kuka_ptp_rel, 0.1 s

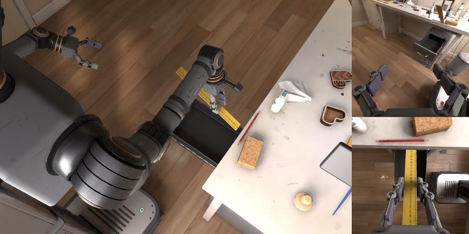R joints 27 -11 72 -27 -100 91, 552 -204 818, 0 -30 -95, -100 0 0, 33. L joints -8 39 71 115 -62 86, 465 314 789, 51 -75 -42, -78 -61 14, 106. Torso joints 741. Camera 16 -386 1747, 38 26 -89, 60 -80 2

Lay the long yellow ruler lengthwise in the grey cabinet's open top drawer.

R: PTP_REL {A1 -0.02, A2 -0.02, A3 0.09, A4 -0.02, A5 -0.06, A6 -0.03}
R: GRIP(0.0)
L: PTP_REL {A1 -0.30, A2 0.13, A3 0.34, A4 0.16, A5 0.17, A6 0.05}
SET_torso({t1 -9.4})
